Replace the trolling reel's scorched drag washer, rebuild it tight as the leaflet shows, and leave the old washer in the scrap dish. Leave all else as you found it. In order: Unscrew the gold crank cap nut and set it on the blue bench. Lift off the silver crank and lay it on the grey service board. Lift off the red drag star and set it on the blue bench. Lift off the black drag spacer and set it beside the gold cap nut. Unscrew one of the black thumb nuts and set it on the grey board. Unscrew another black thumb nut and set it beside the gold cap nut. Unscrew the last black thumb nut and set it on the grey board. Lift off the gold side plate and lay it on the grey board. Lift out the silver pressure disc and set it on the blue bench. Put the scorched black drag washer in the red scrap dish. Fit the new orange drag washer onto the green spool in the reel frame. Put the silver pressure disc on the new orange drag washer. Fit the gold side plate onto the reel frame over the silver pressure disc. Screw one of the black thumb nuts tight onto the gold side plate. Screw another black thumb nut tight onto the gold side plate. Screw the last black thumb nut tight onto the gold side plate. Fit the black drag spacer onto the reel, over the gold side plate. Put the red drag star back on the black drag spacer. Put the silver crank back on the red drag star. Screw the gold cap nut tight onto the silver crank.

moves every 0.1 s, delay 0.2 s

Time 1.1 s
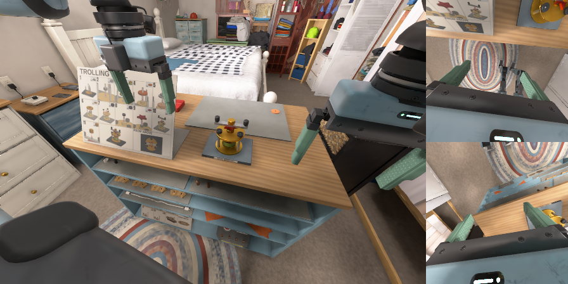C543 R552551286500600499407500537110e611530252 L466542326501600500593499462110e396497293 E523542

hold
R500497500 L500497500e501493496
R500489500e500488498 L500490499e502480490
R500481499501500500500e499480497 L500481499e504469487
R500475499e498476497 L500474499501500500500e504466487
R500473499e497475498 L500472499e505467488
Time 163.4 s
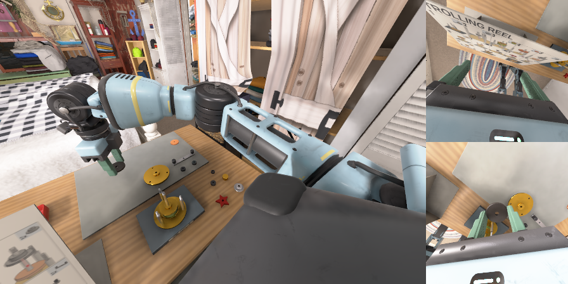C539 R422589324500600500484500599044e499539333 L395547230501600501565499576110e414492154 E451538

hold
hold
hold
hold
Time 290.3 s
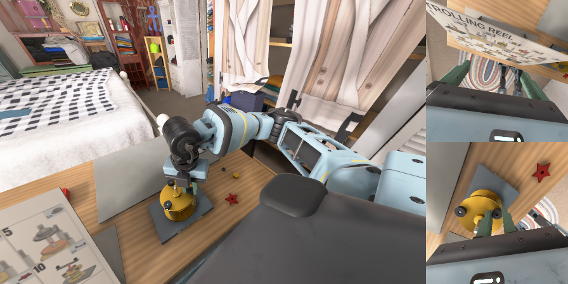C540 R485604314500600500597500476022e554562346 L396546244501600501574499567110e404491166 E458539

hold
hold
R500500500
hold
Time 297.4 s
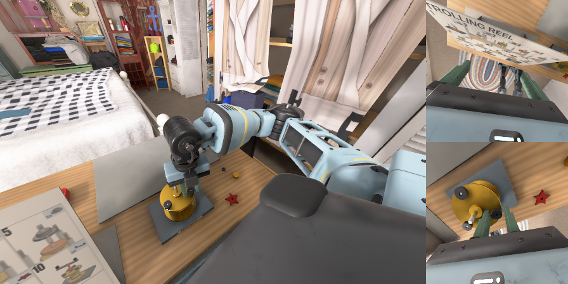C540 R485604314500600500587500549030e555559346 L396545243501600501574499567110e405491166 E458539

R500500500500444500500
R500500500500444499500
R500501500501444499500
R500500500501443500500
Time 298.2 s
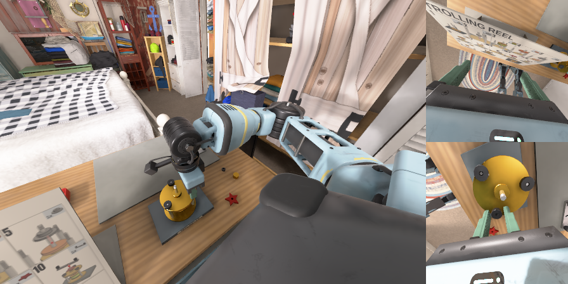C540 R485605314500600500448500585030e555558346 L396546244501600501574499567110e405491166 E458539

R500500500500443499500
R500500500501444499500e498497500
R500500500500444500500
R500500500500444500500
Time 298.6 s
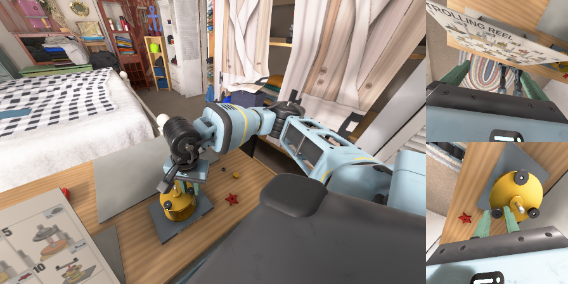C540 R485605314501600500400501506030e555557346 L396546244501600501574499567110e405491166 E458539

R500500500500443500500e500497500
R500500500500443500500
R500500500501447500500
R500500500501465500500
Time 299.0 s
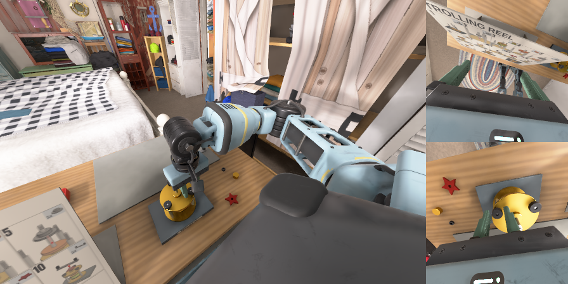C540 R485604314500600500430500429030e555556346 L396546244501600501574499567110e404491166 E458539

R500500500500487499487
hold
R500500500500500500500
R500500501500500500491
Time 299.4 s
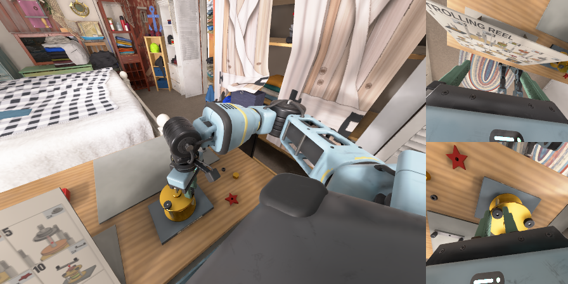C540 R485605314500600500465500406022e555556346 L396546244501600501574499567110e404491166 E458539

R500500501500503500500
R500500501500522500500
R500500501500544500500e502498501
R500500501500554500500
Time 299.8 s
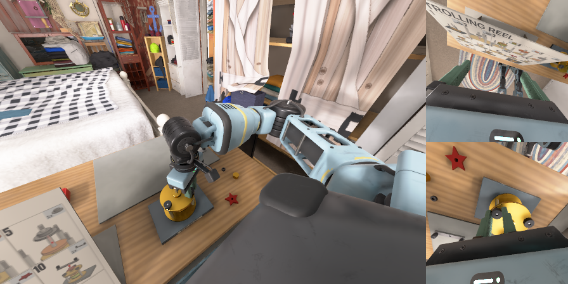C540 R485605314500600500460500408022e555556346 L396546244501600501574499567110e404491166 E458539

R500500501500557500500
R500500501500558501500
R500500501500557501500
R500500501500557501500e501500500
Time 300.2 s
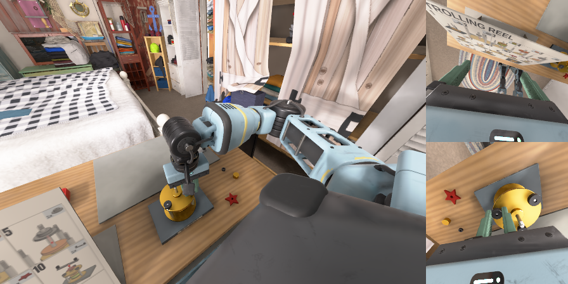C540 R485604314500600500406500465022e554556346 L396546244501600501574499567110e405491166 E458539

R500500501500557501500
R500500501500557501500
R500500501500558501500
R500500501500558501500e501500500
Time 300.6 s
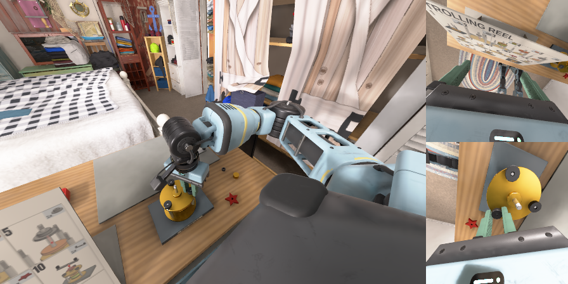C540 R485604314501600500412501547022e554557346 L396546244501600501574499567110e405491166 E458539

R500500501500557501500
R500500501500557500500
R500500501500556500500
R500500501500557501500e501500500
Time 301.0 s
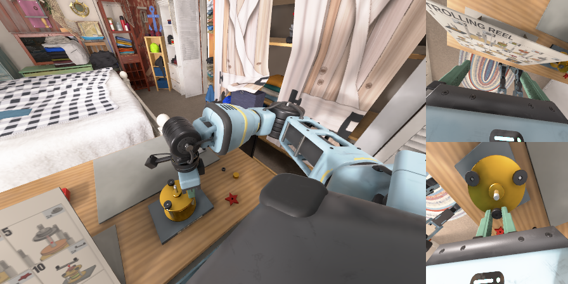C540 R485604314500600500469500595022e554558346 L396546244501600501574499567110e405491166 E458539

R500500501500557501500
R500500501500556500500
R500500501499556500500
R500500501499557501500e501502499
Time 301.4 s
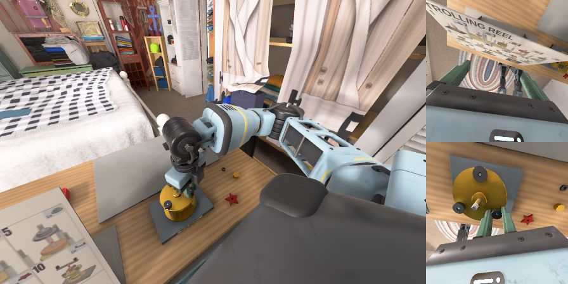C540 R485604314500600500560500580022e554558346 L396546244501600501574499567110e405491166 E458539

R500500501500557501500
R500500501500557501500
R500500501500556501500e501500500
R500500501500555501500
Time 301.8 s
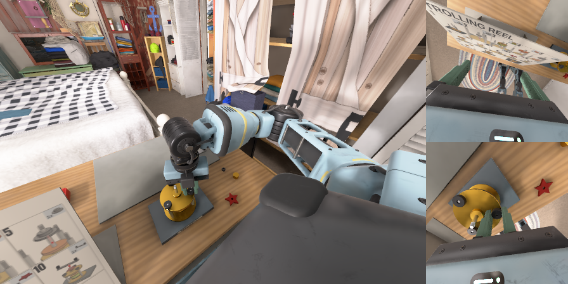C540 R485605314500600500600500508022e554560346 L396546244501600501574499567110e405491166 E458539

R500500501500538501500
R500500501500515500500
hold
hold
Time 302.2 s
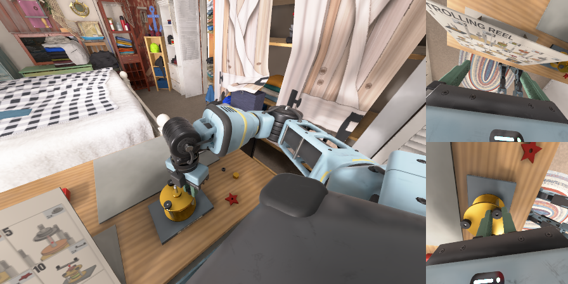C540 R485605314500600500584500445022e554560346 L396546244501600501574499567110e405491167 E458539

R500500501500476500515
R500500501500452500509
R500500500500443500500
R500500499501443500500e501495501
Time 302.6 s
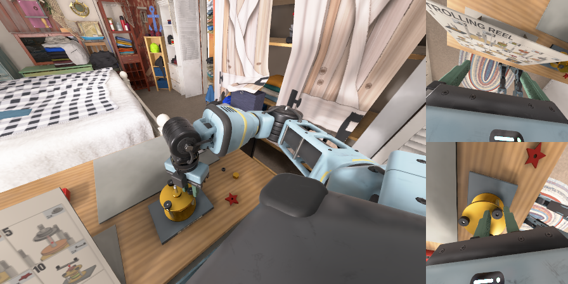C540 R485605314500600500594500466035e554561346 L396546244501600501574499567110e405491166 E458539

R500500499501443500500
R500500500500443500500
R500500500500443500500
R500500500500443500500
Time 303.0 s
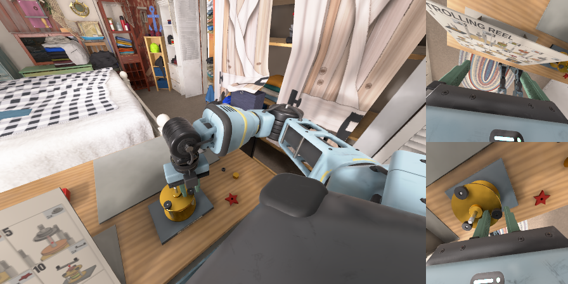C540 R485605314500600500587500550031e554559346 L396546244501600501574499567110e404491166 E458539

R500500500500443500500e501494501
R500500500501443500500
R500500500501443500500
R500500500500443500500
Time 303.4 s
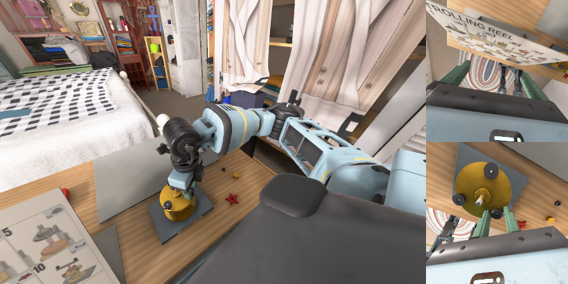C540 R485605314500600500529500596031e555558346 L396546244501600501574499567110e404491166 E458539

R500500500500443500500
R500500500500443500500
R500500500501443499500e500495501
R500500500501443499500
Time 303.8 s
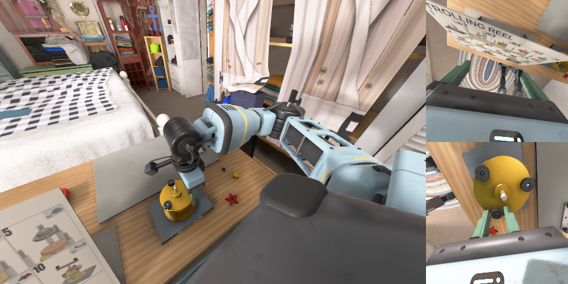C540 R485605314500600500437500578031e555558346 L396546244501600501574499567110e405491166 E458539

R500499500500443500500
R500500500500443500500
R500500500500443500500
R500500500500443499500
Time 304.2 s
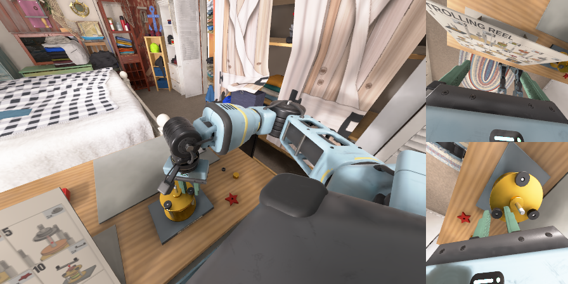C540 R485605314500600500401500514031e555557346 L396546244501600501574499567110e405491166 E458539

R500500500501443499500e501496501
R500500500501447500500
R500500500500467500500
R500500500500489500477
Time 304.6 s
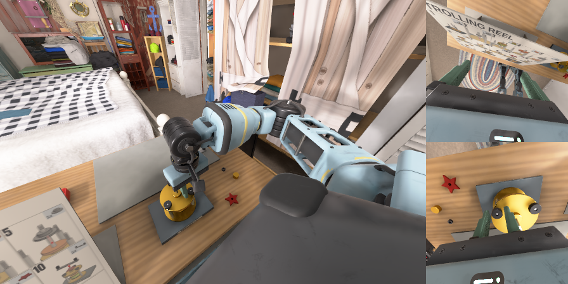C540 R485605314500600500432500427031e555556346 L396546244501600501574499567110e405491166 E458539

hold
R500500500500500500500
hold
R500500501500504500500
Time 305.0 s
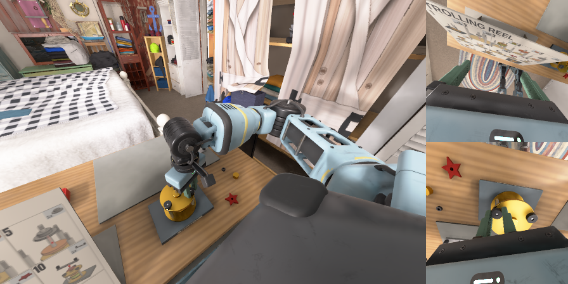C540 R485605314500600500447500415022e555556346 L396546244501600501574499567110e405491166 E458539

R500500501500524500500
R500500501500546500500
R500500501500556500500e499499500
R500500501499557500500
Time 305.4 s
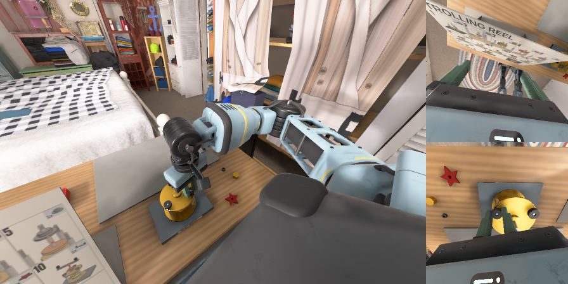C540 R485605314500600500435500424022e555556346 L396546244501600501574499567110e404491167 E458539

R500500501499557500500
R500500501500557500500
R500500501500557501500
R500500501500557501500e501499500
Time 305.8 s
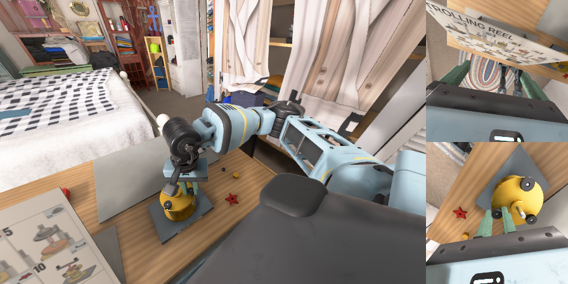C540 R485605314501600500400501508022e554557346 L396546244501600501574499567110e405491166 E458539

R500500501500557501500
R500500501500557501500
R500500501500557501500
R500500501500557501500e500500500
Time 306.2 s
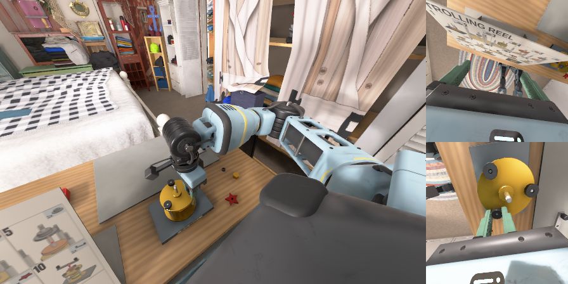C540 R485605314501600500433500574022e554557346 L396546244501600501574499567110e405491167 E458539

R500500501500557500500
R500500501500557500500
R500500501500557501500
R500500501500557501500
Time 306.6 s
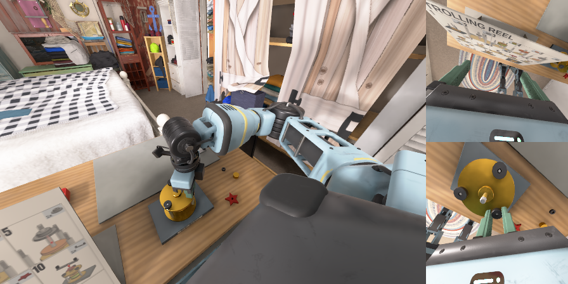C540 R485605314500600500524500597022e554558346 L396546243501600501574499567110e405491166 E458539

R500500501500557501500e501500500
R500500501499557501500
R500500501499558501500
R500500501500558501500
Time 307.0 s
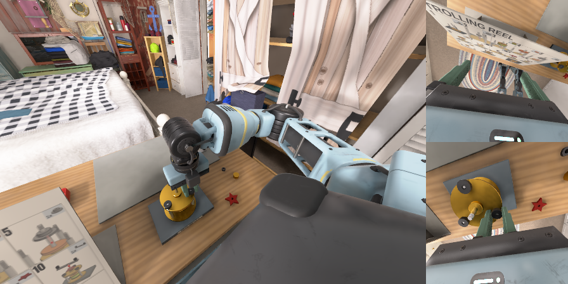C540 R485605314501600500589499546022e554559346 L396546244501600501574499567110e405491166 E458539

R500500501500557501500e502501500
R500500501500554501500
R500500501500535500500
R500500500
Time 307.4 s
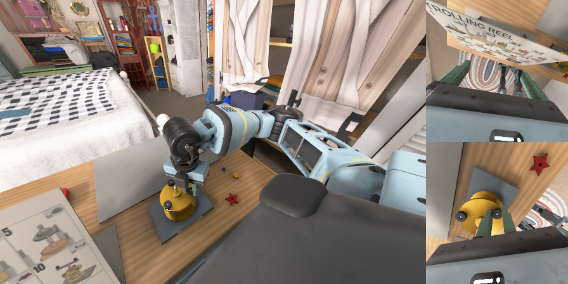C540 R485605314500600500593500464022e554560346 L396546244501600501574499567110e405491166 E458539

hold
hold
R500500500500482500514
R500500500500464500508
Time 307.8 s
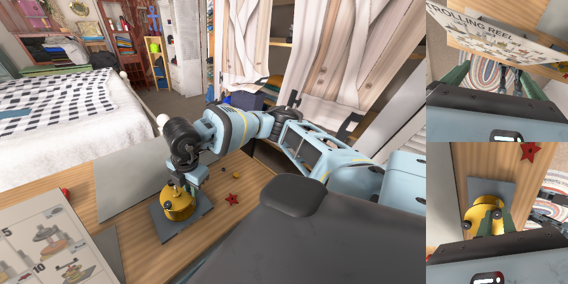C540 R485605314500600500584500445022e554561346 L396546244501600501574499567110e405491166 E458539

R500500500500456500500
R500500500500456500500e502496501
R500500500500456500500
R500500500500459500500
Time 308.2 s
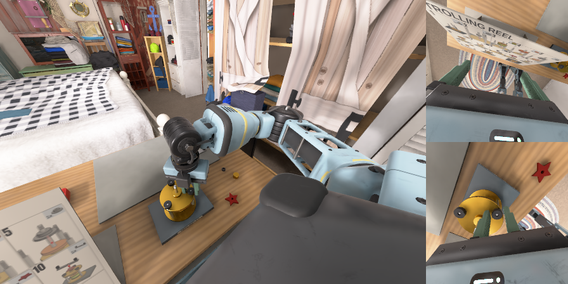C540 R485605314500600500599500486030e554561346 L396546244501600501574499567110e405491166 E458539

R500500500500475500500
R500500500500491500478
hold
hold
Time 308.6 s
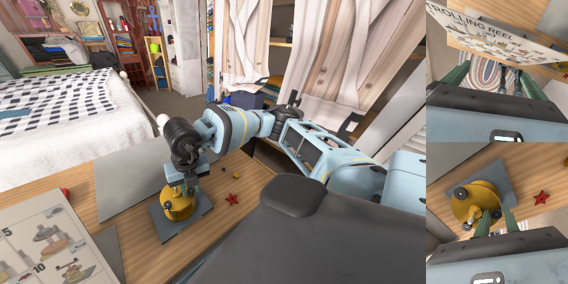C540 R485605314500600500592500540030e555560346 L396546244501600501574499567110e405491166 E458539

hold
R501500500500504500500
R501500500500519500500
R500500500500536500500
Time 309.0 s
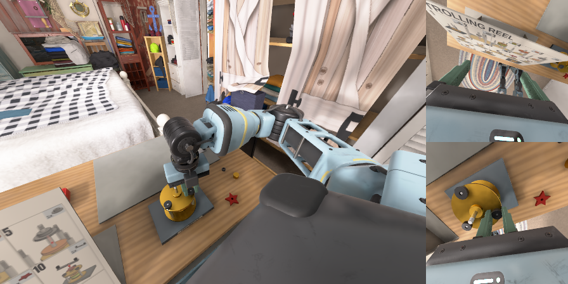C540 R485605314500600500591500541022e555560346 L396546244501600501574499567110e405491166 E458539

R500500501500544500500e500499500
R500500501500545500500
R500500500500546500500
R500501499500542500500
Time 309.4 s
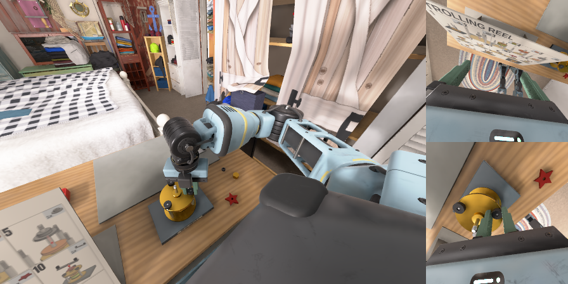C540 R485605314500600500600500491022e554560346 L396546244501600501574499567110e405491166 E458539

R500501500500527500500
hold
R500500500500503500500
hold
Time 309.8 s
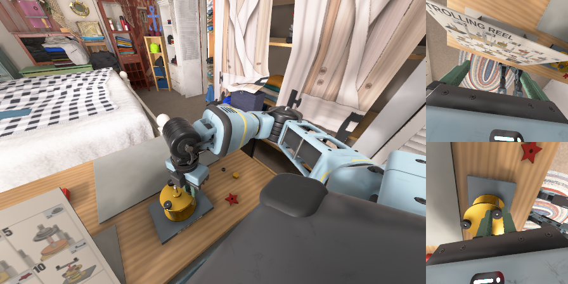C540 R485605314500600500584500446022e554561346 L396546244501600501574499567110e404491166 E458539

hold
R500500500500500500514
R500500500500500500509
hold
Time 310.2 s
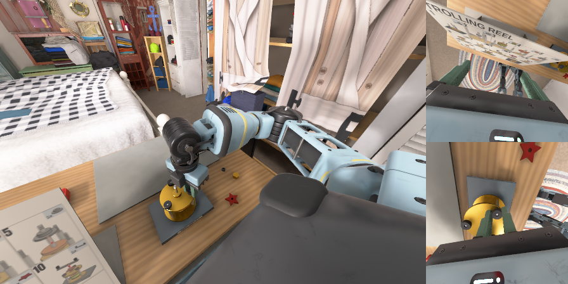C540 R485605314501600500584500445022e554561346 L396546244501600501574499567110e404491166 E458539

hold
R500499500
R500492500
R500484500
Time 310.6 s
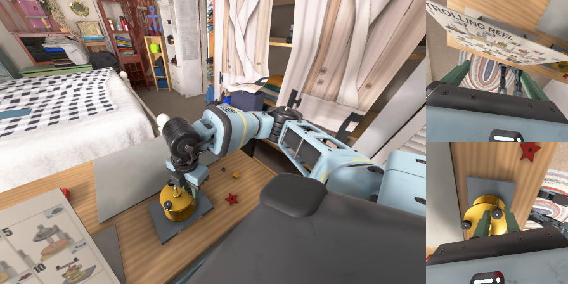C540 R485605314501600500584500445031e554561346 L396546244501600501574499567110e405491166 E458539

R500476500500499500500
R501471502500495500504e502478503
R508476511500480500500e511479502
R516485522500465500500e524489501
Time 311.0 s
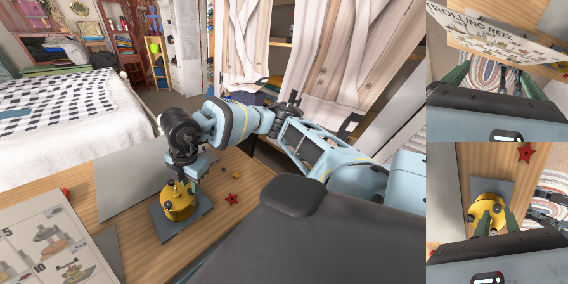C540 R485597314500600500584500446031e553558346 L396546244501600501574499567110e405491166 E458539

R521493530500458500500
R523497534500458500500
R524500534500458499500
R524501534501458500500
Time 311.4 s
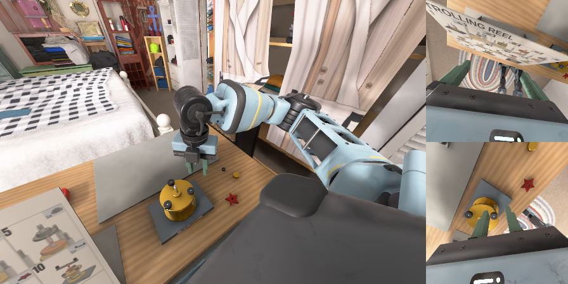C540 R491591323500600500599500487035e562552347 L396546243501600501574499567110e405491166 E458539

R524502534501457500500
R523504533501457500500
R522507531501456500504e524498493
R520513528500455499500
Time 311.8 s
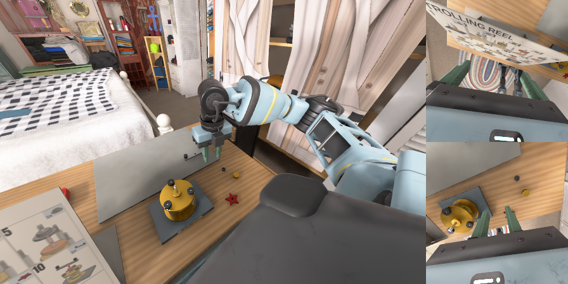C540 R501591338500600500587500549035e576553345 L396546244501600501574499567110e405491166 E458539

R517518525501454499500
R513529519501453500497
R510539515501451500500
R508543510500453500507
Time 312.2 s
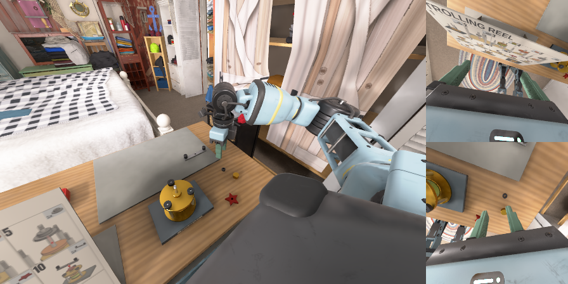C540 R511598351500600500530500595039e585554342 L396546244501600501574499567110e404491166 E458539

R506540508500458500500
R504531505501467500500
R502521503501478500500e502502499
R501511502500488500500
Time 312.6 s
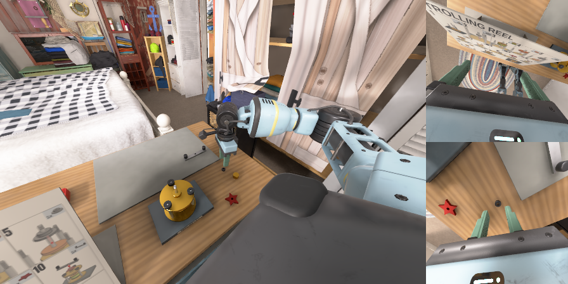C540 R514616355500600500464500593036e589558340 L396546244501600501574499567110e404491166 E458539

hold
hold
hold
R499505500
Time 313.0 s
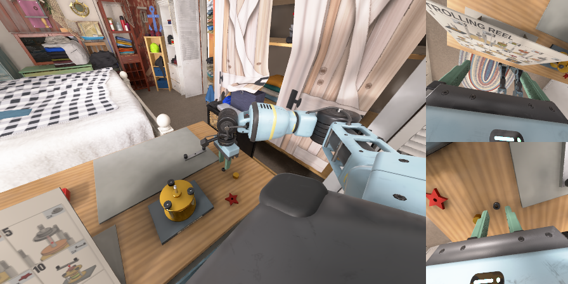C540 R514620356500600500450500587036e589559340 L396546244501600501574499567110e404491166 E458539

R499511499
R500514499
R500514500501500500500
R500512500
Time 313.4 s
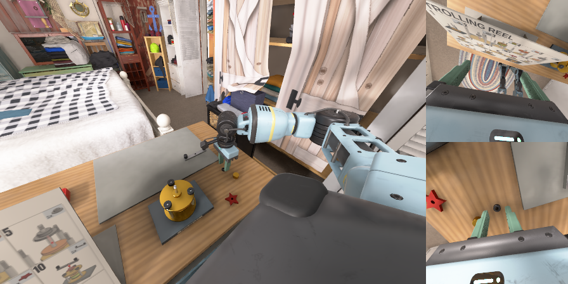C540 R514623356500600500450501587036e589560340 L396546244501600501574499567110e405491166 E458539

R500510500
R500505500
R500502500
hold
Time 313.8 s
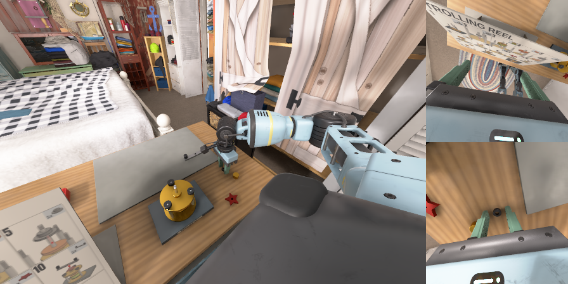C540 R514628356500600500450500587036e588562340 L396546244501600501574499567110e404491166 E458539

R500500500500500500473
hold
hold
hold
hold
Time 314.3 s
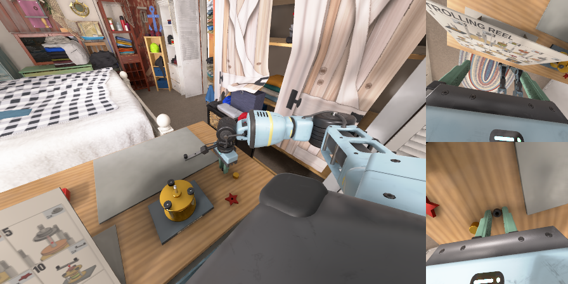C540 R514628356500600500450500587018e588562340 L396546244501600501574499567110e404491166 E458539

hold
R500493500
R500484499
R498473497
R495465495
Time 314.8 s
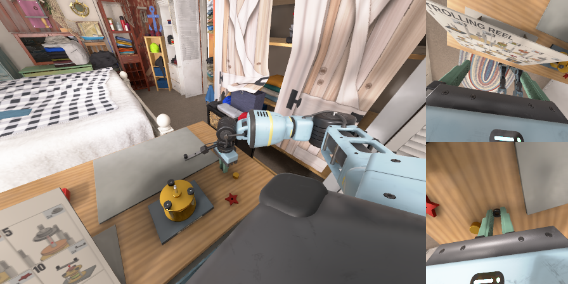C540 R514628356500600500450500587017e589562340 L396546244501600501574499567110e405491166 E458539

R494458494
R493453493499500500500
R492452491e491485505
R489454488e487485506
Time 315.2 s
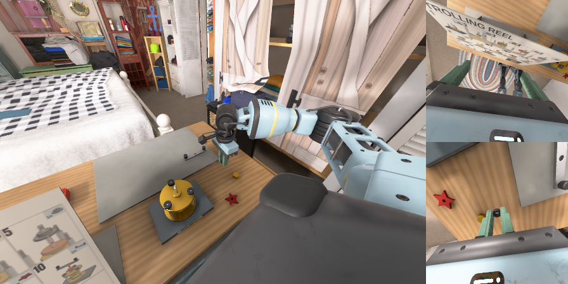C540 R512612354500600501450499587017e588558340 L396546244501600501574499567110e404491166 E458539

R481463480e479489508
R473475471
R468487466
R465493464
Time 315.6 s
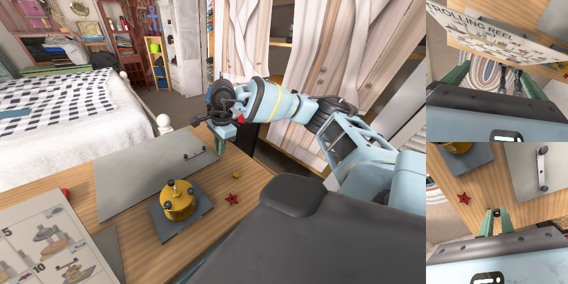C540 R507593348500600500450500587017e582552343 L396546244501600501574499567110e404491166 E458539

R465498464
R465500464
R465501463e459497502
R466501464e458487499
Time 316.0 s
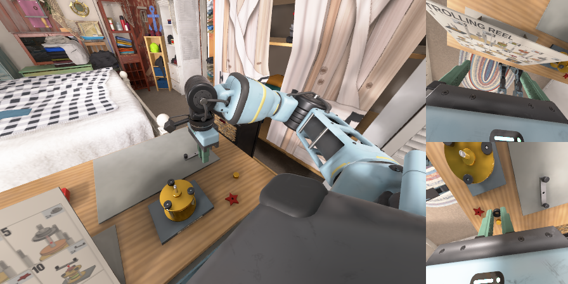C540 R493588333500600500450500587017e566551346 L397545243501600501574499567110e405491166 E458539

R470501468e462488497
R475504474e470497497
R484508484
R493511493
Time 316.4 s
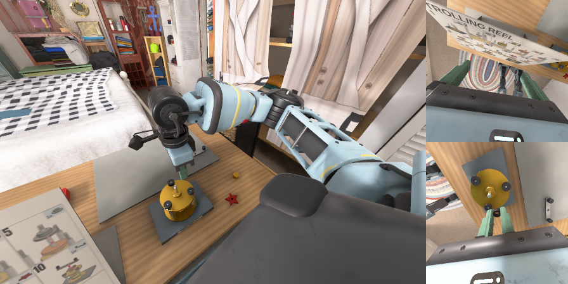C540 R480589319501600501450500587017e548548346 L396546244501600501574499567110e405491166 E458539

R498507498
R500503499
hold
hold
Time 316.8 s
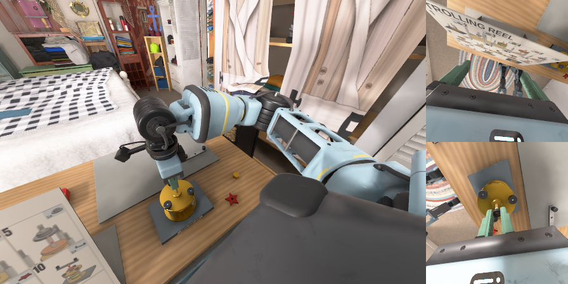C540 R474593313500600500450500587017e542550345 L396546244501600501574499567110e405491166 E458539

hold
R501501501
R501503501500498500500
R501504500500492500500
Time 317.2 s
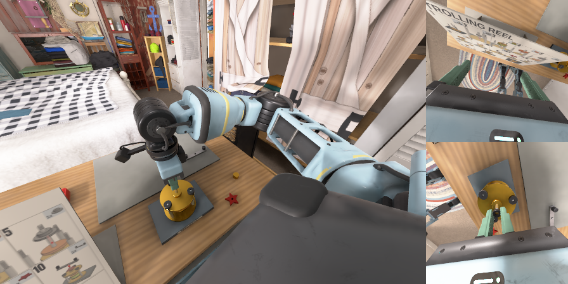C540 R474593313500600500450500587017e542550345 L396546244501600501574499567110e405491166 E458539

R501504500500485500500
R500503500500482500500
R500502500500482500500
R500501500500482500500
